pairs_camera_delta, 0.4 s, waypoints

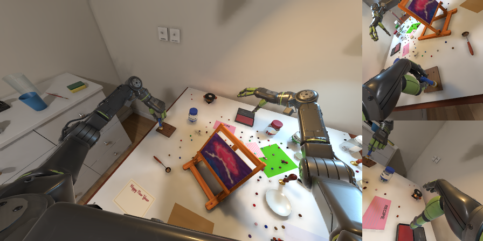R 355 -92 654, -35 32 88, -63 -77 3, 96, tips 15 -12 123, 21 106 124, 4 106 125, -13 107 122, -28 104 102. L -124 -6 678, -1 67 75, -97 -19 16, 2, tips 16 -39 123, 24 -61 126, 6 -50 123, -10 -42 56, -22 -42 51. Base. Head 10 48. Camera 592, 0 -67 -74

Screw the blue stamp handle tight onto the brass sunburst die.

R: position x=+0 y=+0 z=+0 thumb thumb_x=+0 thumb_y=+0 thumb_z=+0 middle middle_x=+0 middle_y=+0 middle_z=+0 ring ring_x=+0 ring_y=+0 ring_z=+0 | L: position x=+2 y=+3 z=+3 rotation rx=-0.4 ry=+21.4 rz=+23.9 grip=-2 thumb thumb_x=+2 thumb_y=-19 thumb_z=-8 index index_x=-3 index_y=+17 index_z=-6 middle middle_x=+0 middle_y=+0 middle_z=+0 ring ring_x=+0 ring_y=+0 ring_z=+0 little little_x=+0 little_y=+0 little_z=+0 | base forward=-1 left=+0 turn_left=+0.0 | head pan=-0.1 tilt=+0.0
